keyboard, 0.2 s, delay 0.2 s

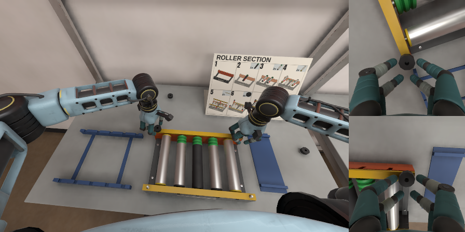R 271 516 258, 0 100 0, 100 0 -3, 36, tips 18 -26 131, 19 26 131, -19 14 128, -19 -14 128. L -89 515 313, 0 100 0, -42 0 -91, 38, tips 19 27 131, 19 -27 131, -19 -14 128, -19 15 128. Base. Camera 612, 0 81 58, 100 0 0

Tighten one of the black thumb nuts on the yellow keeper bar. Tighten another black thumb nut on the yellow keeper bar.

R> d5 w6 q24 ring 0 -1 0 L> d3 s7 q24 middle 0 -1 0
